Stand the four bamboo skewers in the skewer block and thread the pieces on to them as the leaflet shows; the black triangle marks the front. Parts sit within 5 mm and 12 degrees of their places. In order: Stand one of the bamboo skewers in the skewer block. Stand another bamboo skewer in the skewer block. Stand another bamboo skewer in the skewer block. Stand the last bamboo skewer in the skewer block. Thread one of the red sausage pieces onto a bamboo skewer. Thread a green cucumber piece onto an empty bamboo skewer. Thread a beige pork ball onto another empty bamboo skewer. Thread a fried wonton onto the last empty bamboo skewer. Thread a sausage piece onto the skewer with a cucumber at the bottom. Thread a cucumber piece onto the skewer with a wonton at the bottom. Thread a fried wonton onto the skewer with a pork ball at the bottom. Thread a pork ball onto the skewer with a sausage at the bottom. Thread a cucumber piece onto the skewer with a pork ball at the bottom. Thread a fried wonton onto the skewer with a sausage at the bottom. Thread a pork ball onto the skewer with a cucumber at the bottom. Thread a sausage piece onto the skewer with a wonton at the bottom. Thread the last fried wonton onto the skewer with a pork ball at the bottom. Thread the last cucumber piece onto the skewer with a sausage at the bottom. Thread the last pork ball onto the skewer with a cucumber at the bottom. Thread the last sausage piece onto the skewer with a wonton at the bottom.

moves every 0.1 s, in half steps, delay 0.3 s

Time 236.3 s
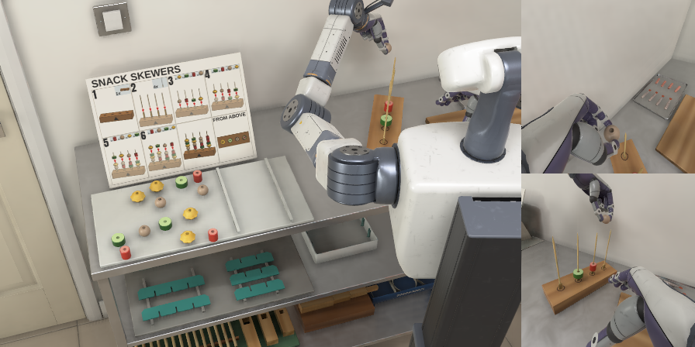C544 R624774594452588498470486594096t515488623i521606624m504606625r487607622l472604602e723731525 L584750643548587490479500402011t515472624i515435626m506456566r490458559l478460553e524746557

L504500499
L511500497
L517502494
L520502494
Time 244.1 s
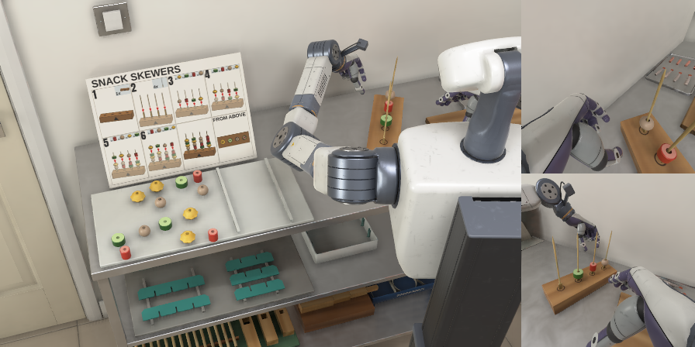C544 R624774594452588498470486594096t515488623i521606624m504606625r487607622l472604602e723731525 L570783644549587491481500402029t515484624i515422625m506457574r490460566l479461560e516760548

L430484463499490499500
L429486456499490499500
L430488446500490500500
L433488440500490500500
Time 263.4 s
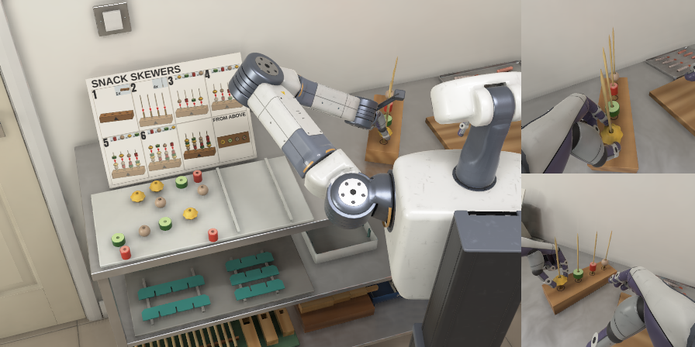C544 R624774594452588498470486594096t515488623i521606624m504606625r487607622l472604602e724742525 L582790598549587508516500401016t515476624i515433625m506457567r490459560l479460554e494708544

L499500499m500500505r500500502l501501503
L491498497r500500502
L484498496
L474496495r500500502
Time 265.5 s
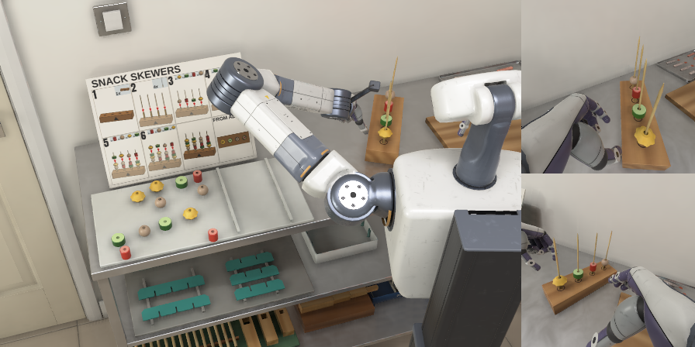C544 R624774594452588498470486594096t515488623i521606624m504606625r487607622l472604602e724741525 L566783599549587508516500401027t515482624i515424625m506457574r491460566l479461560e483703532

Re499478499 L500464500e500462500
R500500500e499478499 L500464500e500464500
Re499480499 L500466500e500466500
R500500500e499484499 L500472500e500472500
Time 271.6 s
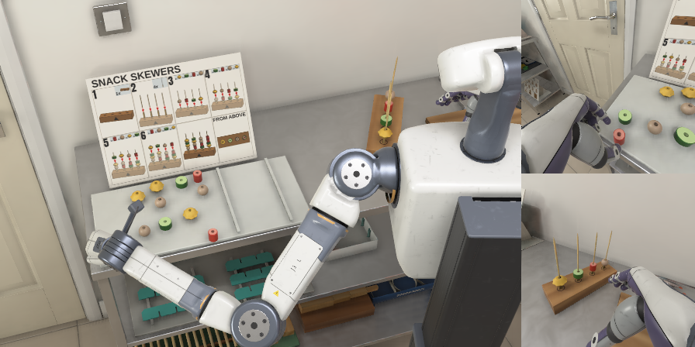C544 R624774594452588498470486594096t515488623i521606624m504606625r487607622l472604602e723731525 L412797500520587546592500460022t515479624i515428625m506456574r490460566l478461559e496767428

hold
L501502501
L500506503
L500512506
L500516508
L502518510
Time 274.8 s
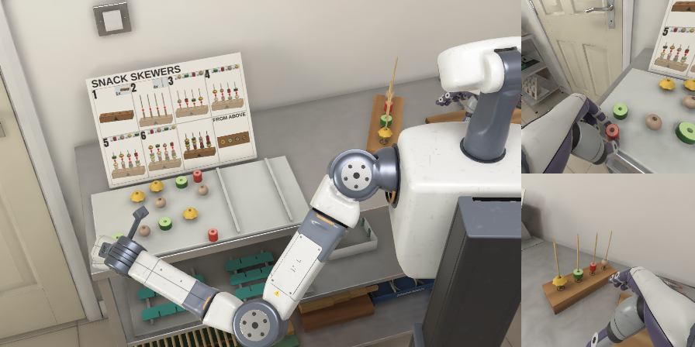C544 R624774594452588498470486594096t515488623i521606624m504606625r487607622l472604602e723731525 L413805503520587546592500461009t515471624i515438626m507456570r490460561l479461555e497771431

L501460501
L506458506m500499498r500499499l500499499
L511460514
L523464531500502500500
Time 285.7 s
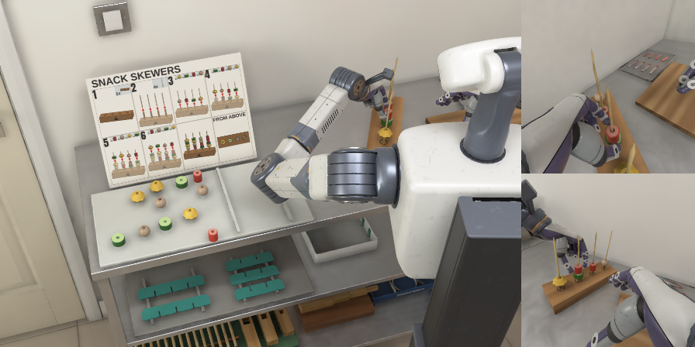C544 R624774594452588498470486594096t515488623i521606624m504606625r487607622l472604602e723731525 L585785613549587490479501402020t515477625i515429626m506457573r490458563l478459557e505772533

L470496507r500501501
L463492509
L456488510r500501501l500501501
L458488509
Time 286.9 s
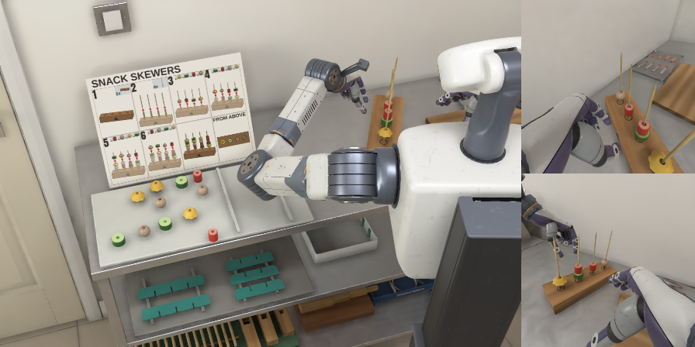C544 R624774594452588498470486594096t515488623i521606624m504606625r487607622l472604602e723731525 L569780616549587490479500402020t515477625i515429626m506457574r490460566l478461559e498768532

L486494497500498500500
L476492493
L469490489500496500500
L457486486500494500500
L450484482500494500500
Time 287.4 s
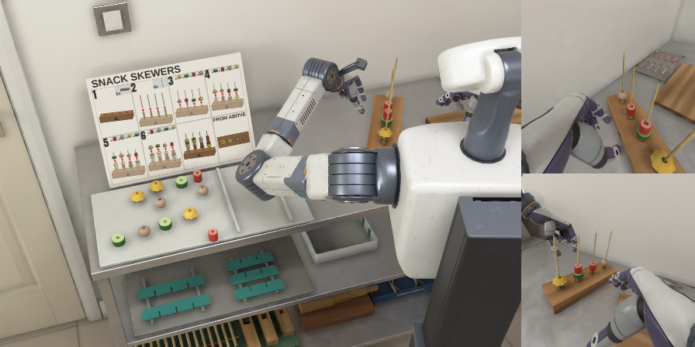C544 R624774594452588498470486594096t515488623i521606624m504606625r487607622l472604602e723731525 L566779616549587491480501402026t515482625i515424626m506456574r490460566l478461559e496767530

L437482478499492501500
L429482475499488501500
L423484473499484499500
L420488470499482499500
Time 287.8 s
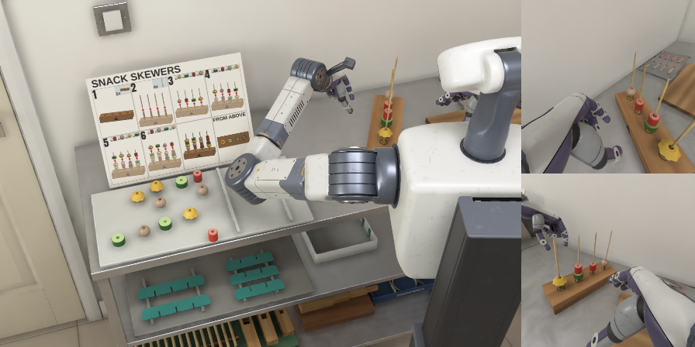C544 R624774594452588498470486594096t515488623i521606624m504606625r487607622l472604602e723731525 L557776613549587493484501401027t515482625i515424626m506456574r490460566l478461559e490766526

L418490467500478500500
L419490466500476500500
L419488466500476500500
L419488466500474500500e450454431
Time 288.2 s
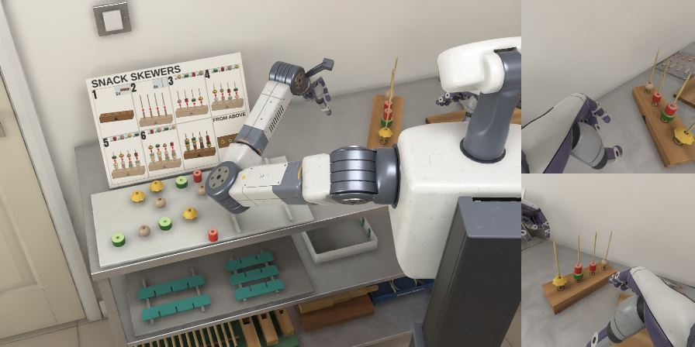C544 R624774594452588498470486594096t515488623i521606624m504606625r487607622l472604602e723731525 L540773607550587498497500400027t515482625i515424626m506456574r490460566l478461559e480762516

L417488461500474500500
L420490461500476500500
L423494461499478499500
L426496461497482500500e478456431
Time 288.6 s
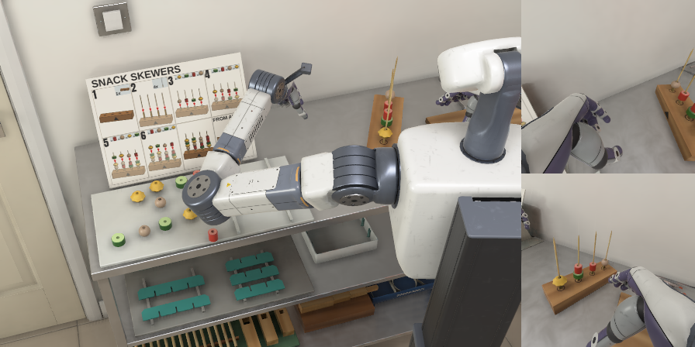C544 R624774594452588498470486594096t515488623i521606624m504606625r487607622l472604602e723731525 L522770600549587509517501401027t515482625i515424626m506456574r490460566l478461559e469755501

L425498460499486501500
L424502457500488500500
L424506454500488500500
L426506450499488501500
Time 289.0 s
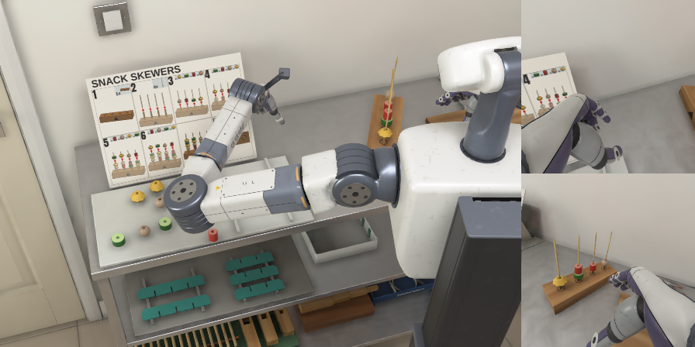C544 R624774594452588498470486594096t515488623i521606624m504606625r487607622l472604602e723731525 L505768591547587516531500405027t515482625i515424626m506456574r490460566l478461559e461743485

L429508447499488501500
L431512444500490500500
L433512443500490500500
L434512441499490501500
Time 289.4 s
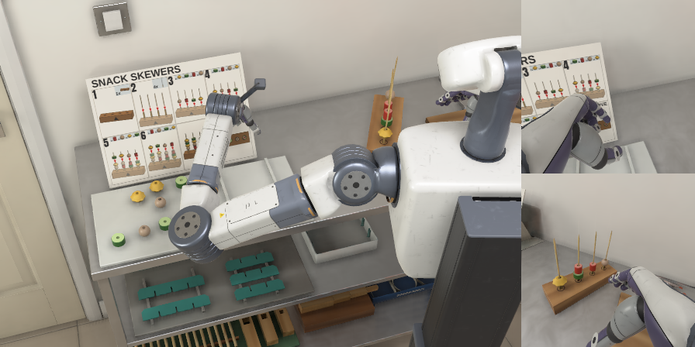C544 R624774594452588498470486594096t515488623i521606624m504606625r487607622l472604602e723731525 L489769581546587520540500408027t515482625i515424626m506456574r490460566l478461559e464751471

L434512441499492501500
L433512440499492499500
L431512444500492500500
L433512446499492501500
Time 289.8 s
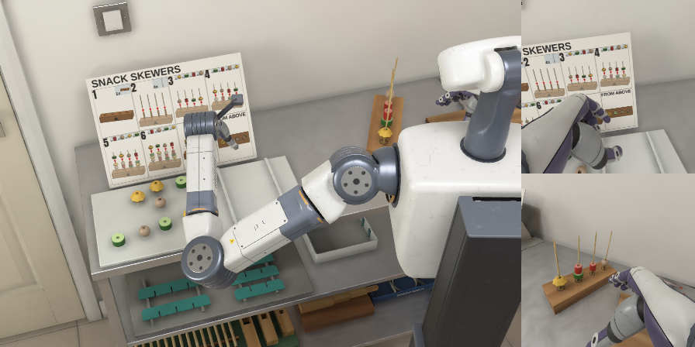C544 R624774594452588498470486594096t515488623i521606624m504606625r487607622l472604602e723731525 L474772569544587524547500412027t515482625i515424626m506456574r490460566l478461559e471760459

L430510446499492501500
L429510444500492500500
L429512444500492500500
L430514443499492499500
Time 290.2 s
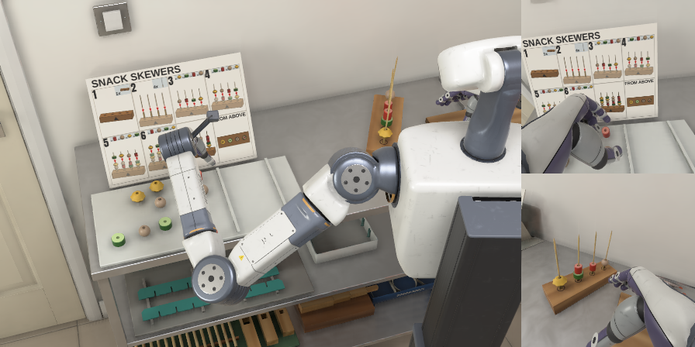C544 R624774594452588498470486594096t515488623i521606624m504606625r487607622l472604602e723731525 L459774556542587526552500415027t515482625i515424626m506456574r490460566l478461559e477764451

L431514441500494500500
L430514443500494500500
L429514444499492501500
L429514447499492501500
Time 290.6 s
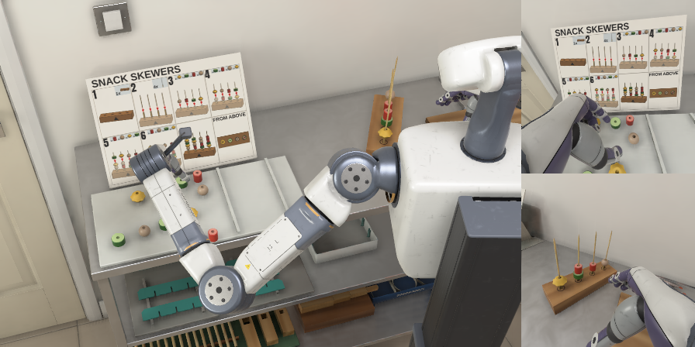C544 R624774594452588498470486594096t515488623i521606624m504606625r487607622l472604602e723731525 L444777544541586529557500418027t515482625i515424626m506456574r490460566l478461559e480765446

L429518447500494500500
L433520449500494500500
L434524450499494501500
L437526450499494501500
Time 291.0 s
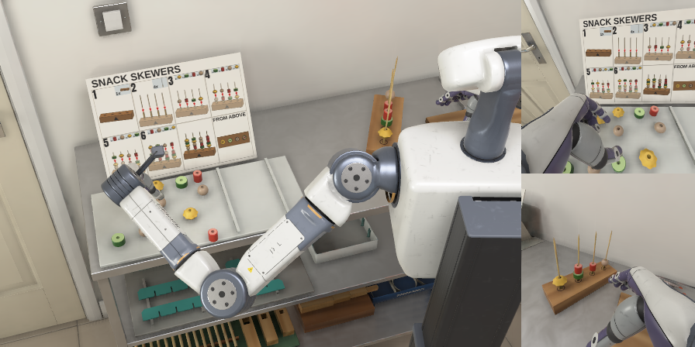C544 R624774594452588498470486594096t515488623i521606624m504606625r487607622l472604602e723731525 L428780532540587531561500421027t515482625i515424626m506456574r490460566l478461559e481765445

L441530451500494500500
L446534455500494500500
L457536464499496501500
L466536472499496501500
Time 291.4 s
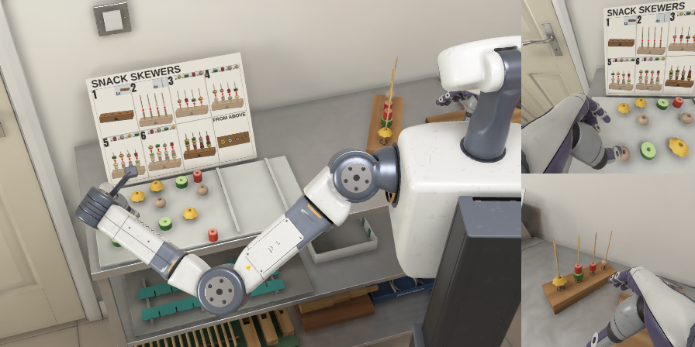C544 R624774594452588498470486594096t515488623i521606624m504606625r487607622l472604602e723731525 L414785521538587532564500423027t515482625i515424626m506456574r490460566l478461559e479763446

L476536482
L483532489
L490524493
L494518497
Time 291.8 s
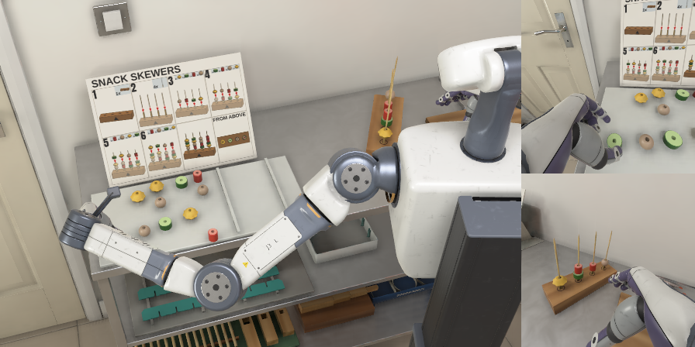C544 R624774594452588498470486594096t515488623i521606624m504606625r487607622l472604602e723731525 L405794513538586533567500426027t515482625i515424626m506456574r490460566l478461559e477762449

L499510499
hold
L500500500
hold
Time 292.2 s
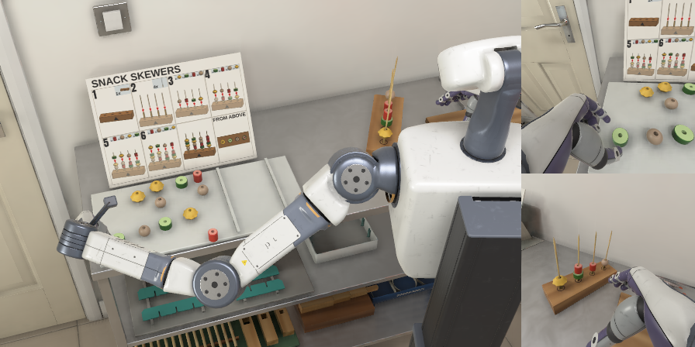C544 R624774594452588498470486594096t515488623i521606624m504606625r487607622l472604602e723731525 L403798512537587533567500426027t515482625i515424626m506456574r490460566l478461559e476763450

hold
L501502501e498498493
L503506503
L503512506
L504516507
L507518507
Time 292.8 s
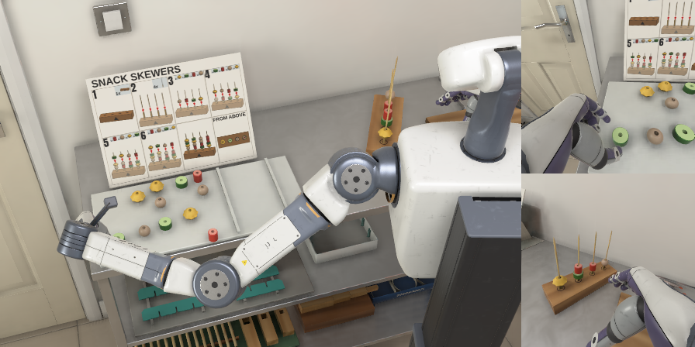C544 R624774594452588498470486594096t515488623i521606624m504606625r487607622l472604602e723731525 L403798512537587533567500426027t515482625i515424626m506456574r490460566l478461559e476763449

L509520508
L509520508
L507518507
L504512504
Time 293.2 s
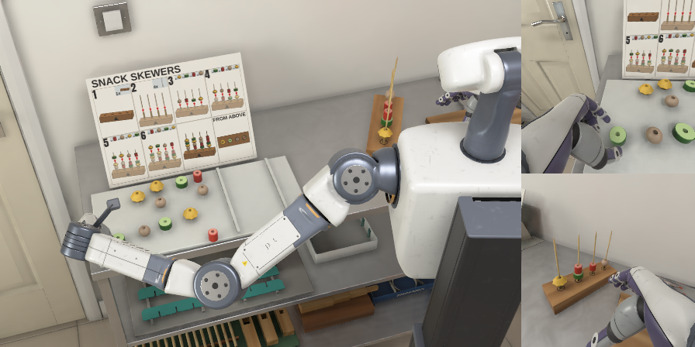C544 R624774594452588498470486594096t515488623i521606624m504606625r487607622l472604602e723731525 L404802514537587533567500426027t515482625i515424626m506456574r490460566l478461559e477764450

L504508501
hold
hold
L499500501
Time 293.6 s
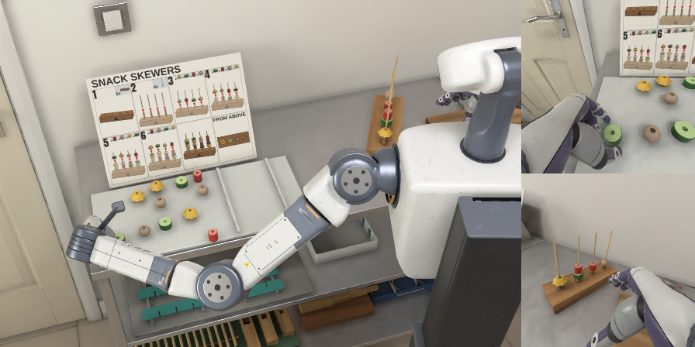C544 R624774594452588498470486594096t515488623i521606624m504606625r487607622l472604602e723731525 L406805515537587533567500426027t515482625i515424626m506456574r490460566l478461559e478766450

hold
Lt500493500i500507500
hold
Lt500493500i500507500
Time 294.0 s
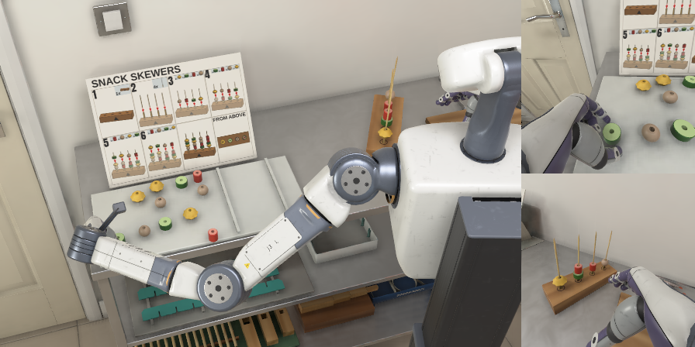C544 R624774594452588498470486594096t515488623i521606624m504606625r487607622l472604602e723731525 L406806515537587533567500426027t515482625i515424626m506456574r490460566l478461559e478766450

Lt500495500i500507500
Lt500498499i500504499
Lt500494499i500508498m500500498r500500498l501500499
Lt501492498i501509497m500500497r500500497l501500497
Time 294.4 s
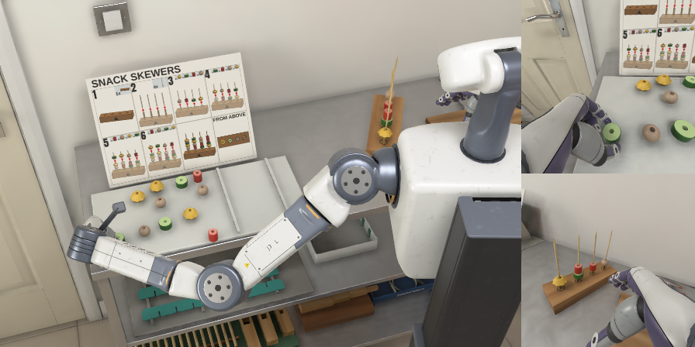C544 R624774594452588498470486594096t515488623i521606624m504606625r487607622l472604602e723731525 L406806515537587533567500426018t515476625i515429626m506456574r490460566l478461559e478766450

Lt501491498m500500497
Lt501490498m500500497r500500497
L500498500t500491498m500500497r500500497l500500498
L500490500m500500497l500499498
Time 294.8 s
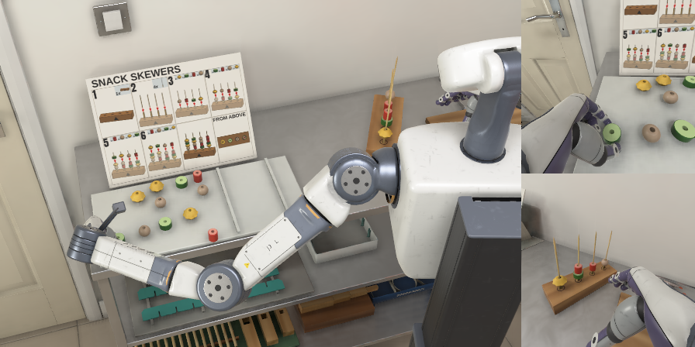C544 R624774594452588498470486594096t515488623i521606624m504606625r487607622l472604602e723731525 L406806515537587533567500426017t515476625i515432626m506456573r490460565l479461558e478766450

L501478499m500500497r500500497l500499498
L500464500
L501456501m500500497r500499498l500499498
L509456508
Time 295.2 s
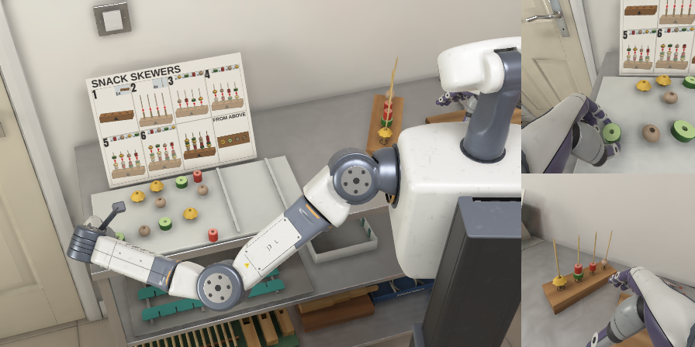C544 R624774594452588498470486594096t515488623i521606624m504606625r487607622l472604602e723731525 L406805515537587533567500426017t515476624i515432625m506456569r490460561l479460555e478766450

L519460518500502500500
L533462538m500499499r500499499
L547464555500504500500
L560468570501506499500
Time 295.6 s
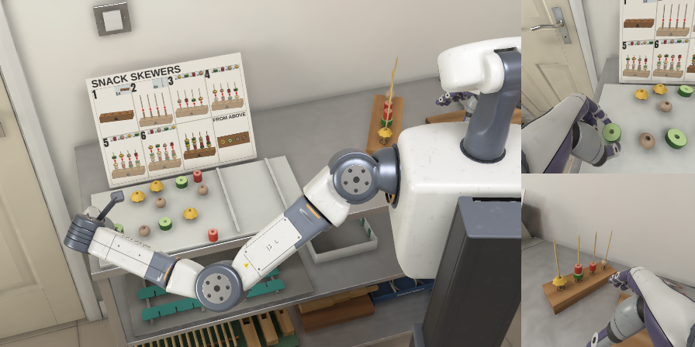C544 R624774594452588498470486594096t515488623i521606624m504606625r487607622l472604602e723731525 L407796516537587533567500426017t515476624i515432625m506456565r490459559l478459553e478764448

L567472577501506499500
L575476578500506500500e501504501
L576480574500506500500
L573480566501506499500
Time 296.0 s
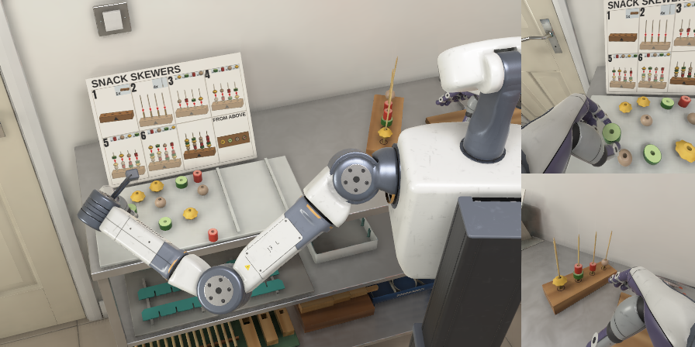C544 R624774594452588498470486594096t515488623i521606624m504606625r487607622l472604602e723731525 L416789527538587532565500424017t515476624i515432625m506455564r490458558l478459552e479765447

L570480560501506499500
L569484556500506500500
L570484557500506500500
L571486556501508499500
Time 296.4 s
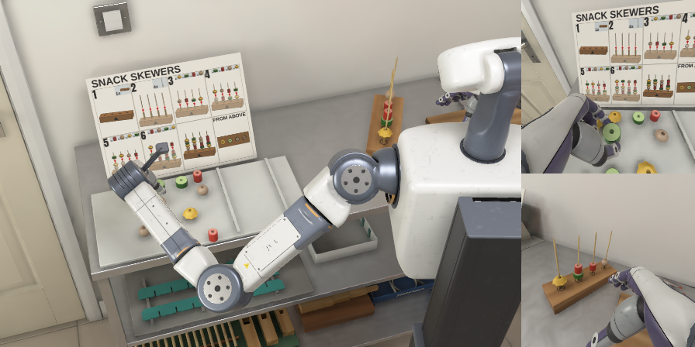C544 R624774594452588498470486594096t515488623i521606624m504606625r487607622l472604602e723731525 L433784543539587530561500421017t515476624i515432625m506455564r490458558l478459552e479766448

L571490556501508499500
L570492554500506500500
L573492554500506500500e486490523
L574494553500506500500
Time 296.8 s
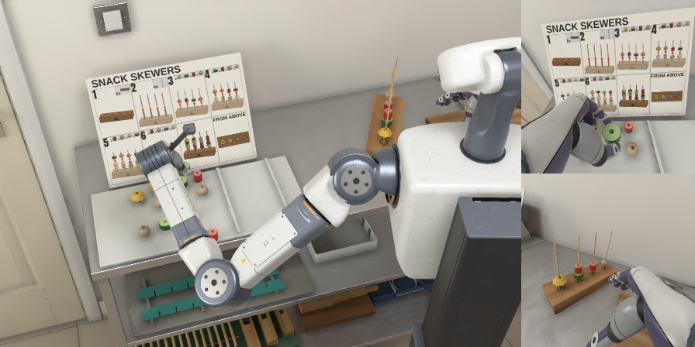C544 R624774594452588498470486594096t515488623i521606624m504606625r487607622l472604602e723731525 L448780555541587528557500418017t515476624i515432625m506455564r490458558l478459552e478766452

L577492553501508499500
L580492550501508499500
L578490548500508500500
L578490546500508500500
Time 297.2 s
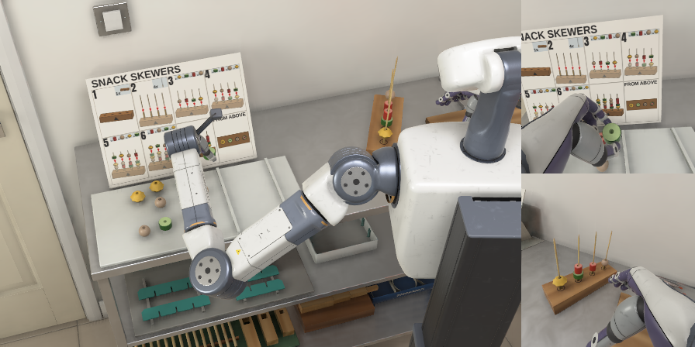C544 R624774594452588498470486594096t515488623i521606624m504606625r487607622l472604602e723731525 L464779567542587526553500415017t515476624i515432625m506455564r490458558l478459552e475765457

L577490544500508500500
L577490541500510500500
L578488537500512500500e479474547
L581486534501512499500
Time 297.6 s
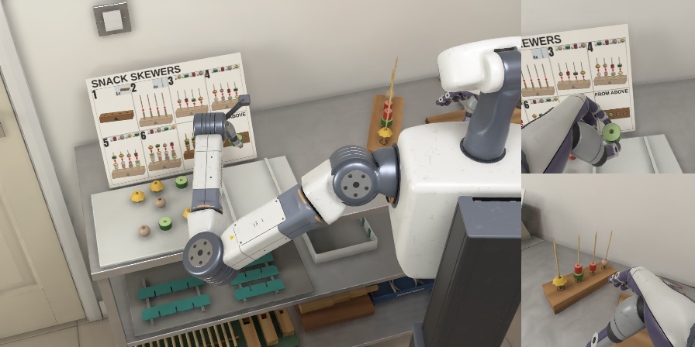C544 R624774594452588498470486594096t515488623i521606624m504606625r487607622l472604602e723731525 L481777578544587524548500412017t515475624i515432625m506455564r490458558l478459552e471762465

L580484530501512499500
L580480524500514500500
L579476519500518500500
L578470515501520499500
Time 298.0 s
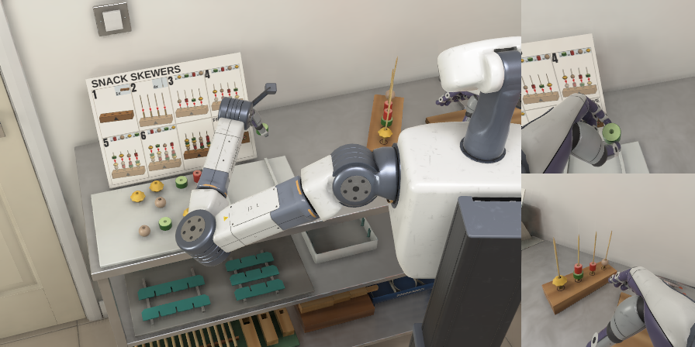C544 R624774594452588498470486594096t515488623i521606624m504606625r487607622l472604602e723731525 L498775586545587520541500409017t515475624i515432625m506455564r490458558l478459552e467757476

L579466510501524499500
L582462510500526500500
L585458513500528500500
L585458513500528500500
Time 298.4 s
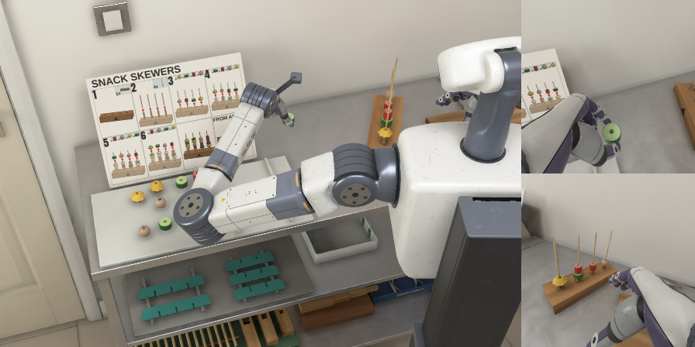C544 R624774594452588498470486594096t515488623i521606624m504606625r487607622l472604602e723731525 L516770590548587514529500404017t515475624i515432625m506455564r490458558l478459552e465754487

L585462510500528500500
L585466510501526499500
L584470512501524499500
L584474512500520500500
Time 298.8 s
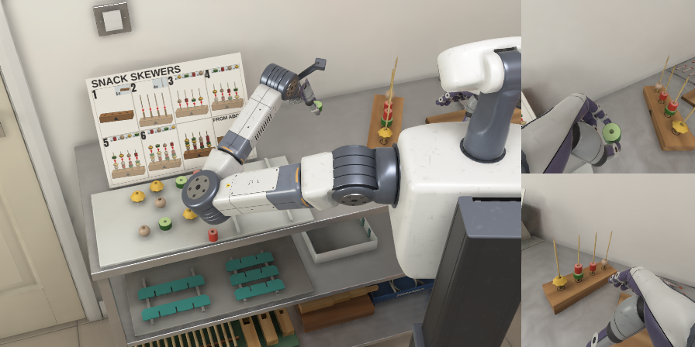C544 R624774594452588498470486594096t515488623i521606624m504606625r487607622l472604602e723731525 L534761592549587504509500400017t515475624i515432625m506455564r490458558l478459552e469755503

L584478514500518500500
L581484517501514499500
L575488517501512499500
L562492516500510500500
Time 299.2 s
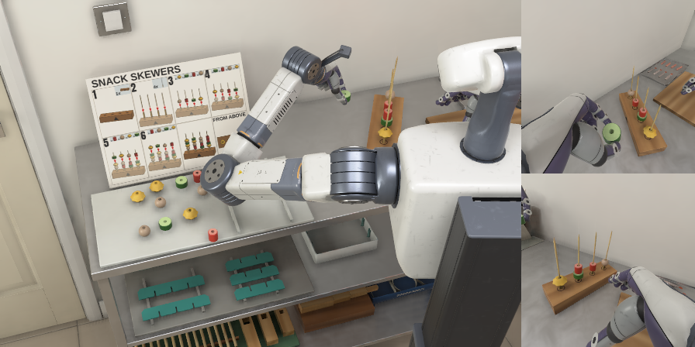C544 R624774594452588498470486594096t515488623i521606624m504606625r487607622l472604602e723731525 L552754594549587496491500400017t515475624i515432625m506455564r490458558l478459552e479758519

L551494513500508500500
L537496511
L524496507500502500500
L514498503
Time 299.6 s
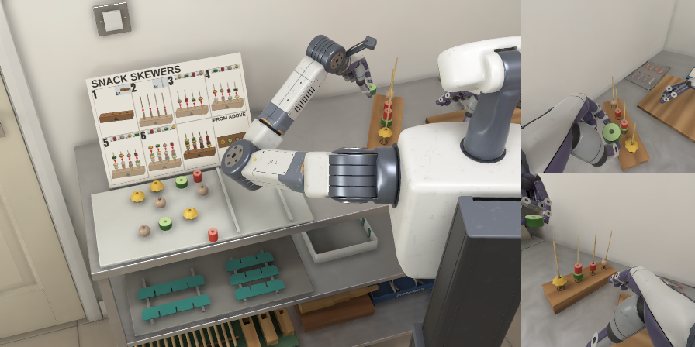C544 R624774594452588498470486594096t515488623i521606624m504606625r487607622l472604602e723731525 L569752598549587491481500402017t515475624i515432625m506455564r490458558l478459552e490759532

hold
hold
hold
hold
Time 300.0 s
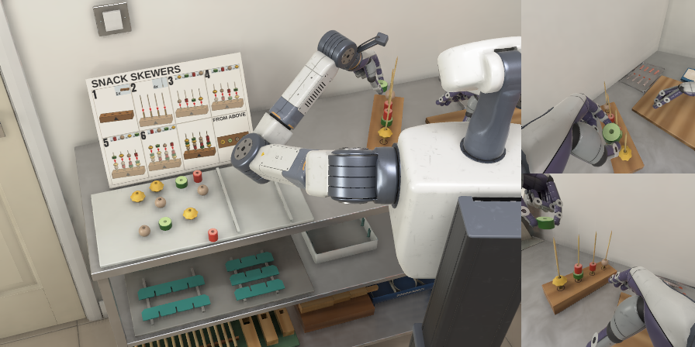C544 R624774594452588498470486594096t515488623i521606624m504606625r487607622l472604602e723731525 L575751599548587490479500402017t515475624i515432625m506455564r490458558l478459552e494758536

L506500500
L513500498
L520502497
L523502497t499492498i501508499r500499499
L523502497
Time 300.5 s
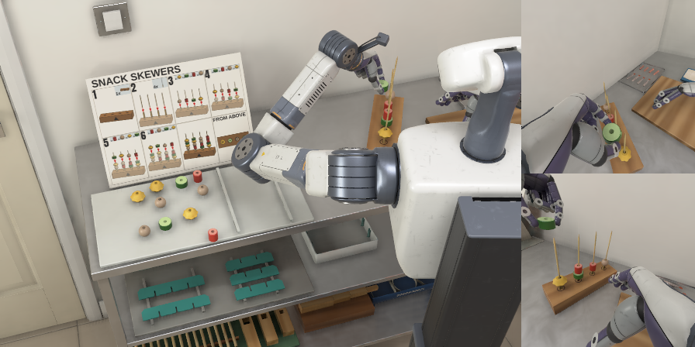C544 R624774594452588498470486594096t515488623i521606624m504606625r487607622l472604602e723731525 L576751599548587490479500402017t515475624i515432625m506455564r490458558l478459552e495759537

L520504497
L513506498
L507508498
L503508500
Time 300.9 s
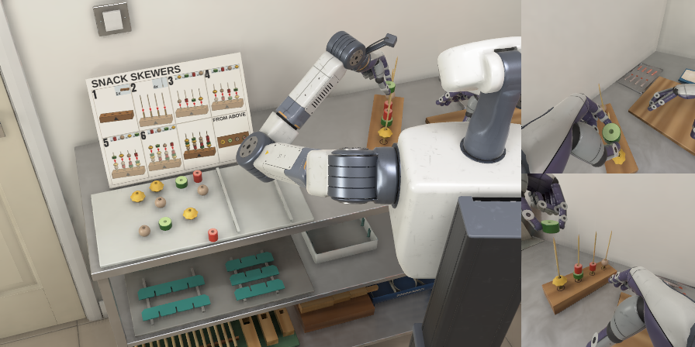C544 R624774594452588498470486594096t515488623i521606624m504606625r487607622l472604602e723731525 L580751599548587490479500402017t514475624i515432626m506455564r490458557l478459552e497759538

L500510500
L500512500
L501514499
L500514500
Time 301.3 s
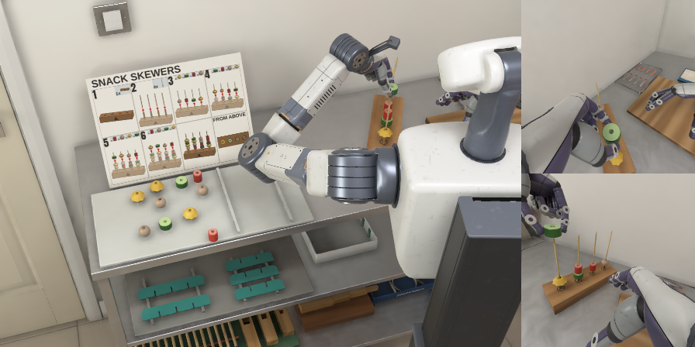C544 R624774594452588498470486594096t515488623i521606624m504606625r487607622l472604602e723731525 L582753599548587490479500402017t514475624i515432626m506455564r490458557l478459552e498760538

L499514501
L499512501
L500512500
L500512500
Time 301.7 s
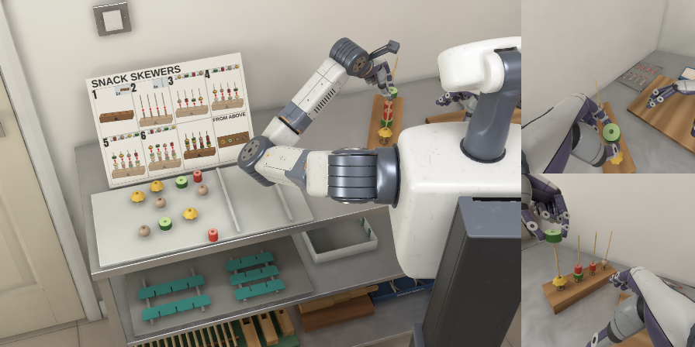C544 R624774594452588498470486594096t515488623i521606624m504606625r487607622l472604602e723731525 L582756598548587490479500402017t514475624i515432626m506455564r490458557l478459552e498761537

L500510500
L500506500
Lt502492498
hold
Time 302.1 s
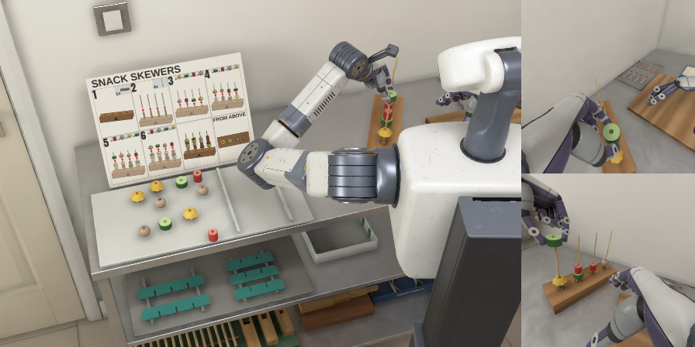C544 R624774594452588498470486594096t515488623i521606624m504606625r487607622l472604602e723731525 L581758599548587490479500402017t514475624i515432626m506455564r490458557l478459552e498763536

hold
L500506500
L501514501
L500524500
